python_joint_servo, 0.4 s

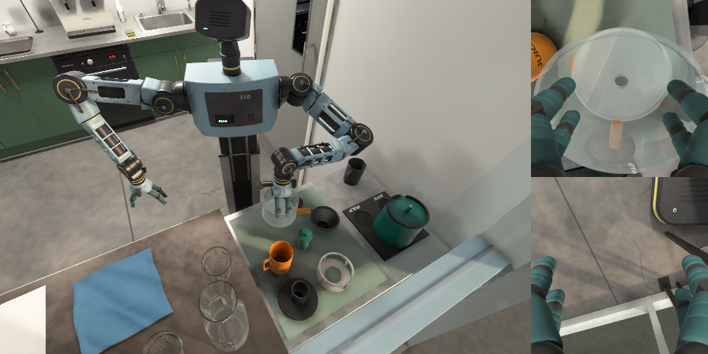R joints 2 108 -72 129 -134 27 143, 169 -419 28, 0 0 -100, 0 100 0, 112, tips 19 -66 131, 19 66 131, -19 66 131, -19 -66 131. L joints 56 48 -70 127 68 -98 74, 357 135 171, 0 -1 -100, -100 0 0, 85, tips 18 52 131, 19 -49 133, -19 -50 133, -19 53 131. Torso joints 832. Base. Camera 916 -1 965, -66 9 -75, 13 99 1
right.servo_j([0.035, 1.893, -1.249, 2.258, -2.334, 0.477, 2.502])
right.gripper.move(0.112)
right.move_thumb(0.019, -0.066, 0.131)
right.move_index(0.019, 0.066, 0.131)
right.move_middle(-0.019, 0.066, 0.131)
right.move_ring(-0.019, -0.066, 0.131)
left.servo_j([0.973, 0.831, -1.223, 2.219, 1.186, -1.705, 1.286])
left.gripper.move(0.085)
left.move_thumb(0.018, 0.052, 0.131)
left.move_index(0.019, -0.049, 0.133)
left.move_middle(-0.019, -0.050, 0.133)
left.move_ring(-0.019, 0.053, 0.131)
torso.move(0.832)
base.move(0.000, 0.000, 0.000)

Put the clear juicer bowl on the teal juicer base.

right.servo_j([0.035, 1.893, -1.248, 2.258, -2.334, 0.478, 2.502])
left.servo_j([0.964, 1.192, -1.030, 2.314, 1.390, -1.691, 1.389])
left.gripper.move(0.112)
left.move_thumb(0.019, 0.071, 0.124)
left.move_index(0.019, -0.071, 0.127)
left.move_middle(-0.019, -0.071, 0.126)
left.move_ring(-0.019, 0.069, 0.126)
